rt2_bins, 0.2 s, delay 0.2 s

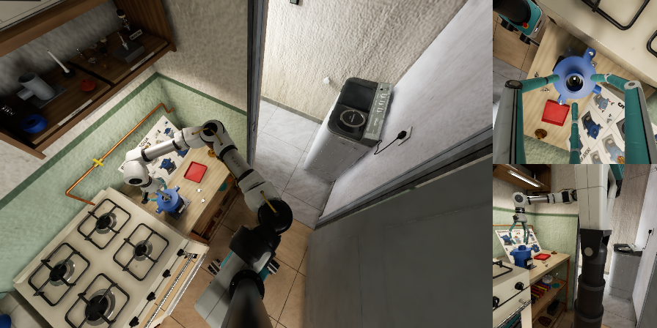R 562 -21 1002, 0 0 -100, 99 14 0, 75, tips 0 -44 200, 38 22 200, -38 22 200. Base. Camera 19 -55 1982, 28 -36 -89, -78 -62 0

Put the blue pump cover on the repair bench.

0 128 128 122 128 128 128 149 128 129 128 127 127 128 129 127 128 128 128 128
